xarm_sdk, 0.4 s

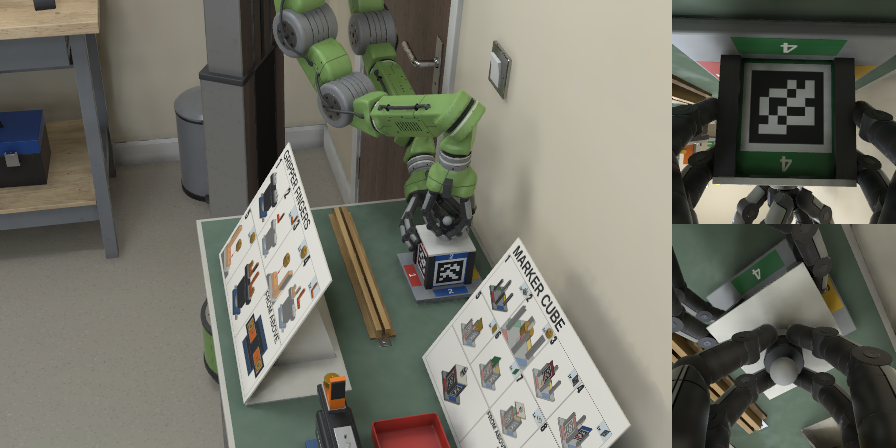R 486 -428 929, 0 0 -100, 100 -3 0, 6, tips 19 -12 146, 18 10 146, -18 12 146, -18 -11 146. L 466 -396 869, 42 -75 -50, 87 49 0, 91, tips 18 55 147, 18 -52 147, -18 -48 147, -18 50 147. Base. Camera 697 -1882 2025, -23 76 -60, 95 30 2
right.set_servo_cartesian([486.1, -428.1, 929.1, -179.9, 0.1, 88.4])
right.set_gripper_position(39)
right.move_thumb(18.6, -11.8, 146.0)
right.move_index(18.4, 9.9, 145.8)
right.move_middle(-18.4, 11.8, 146.4)
right.move_ring(-18.4, -11.3, 146.5)
left.set_servo_cartesian([466.1, -395.9, 869.3, 180.0, 59.9, 119.3])
left.set_gripper_position(612)
left.move_thumb(18.4, 54.9, 147.3)
left.move_index(18.4, -51.9, 146.7)
left.move_middle(-18.4, -47.8, 147.3)
left.move_ring(-18.4, 50.4, 147.0)
base.move(0.0, 0.0, 0.0)

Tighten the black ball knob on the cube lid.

right.set_servo_cartesian([486.6, -428.0, 928.6, -180.2, -0.1, 41.0])
right.set_gripper_position(26)
right.move_thumb(18.2, -10.8, 145.7)
right.move_index(18.4, 9.4, 146.7)
right.move_middle(-18.4, 10.7, 146.2)
right.move_ring(-18.4, -10.9, 145.8)
left.set_servo_cartesian([466.2, -395.5, 869.4, 179.7, 59.9, 119.1])
left.set_gripper_position(511)
left.move_thumb(18.4, 47.4, 148.3)
left.move_index(18.4, -33.4, 146.8)
left.move_middle(-18.4, -33.2, 147.1)
left.move_ring(-18.4, 31.9, 147.0)
